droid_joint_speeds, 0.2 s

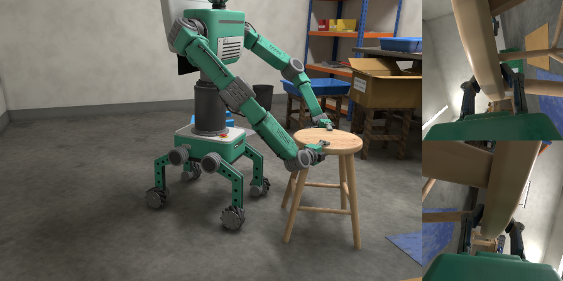R joints 58 22 64 47 44 -58 -60, 592 -103 434, 33 94 -1, 1 1 100, 32. L joints 56 27 70 55 39 -54 -63, 572 107 435, 34 -94 0, 0 0 -100, 32. Torso joints 31. Base. Camera 772 -1532 922, -42 85 -32, 89 45 0

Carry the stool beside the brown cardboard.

[0.04, 0.02, -0.02, 0.10, -0.01, 0.07, 0.00, 1.00, 0.04, 0.03, -0.03, 0.06, -0.02, 0.04, 0.03, 1.00, 0.000, 0.000, 0.000, 0.00]
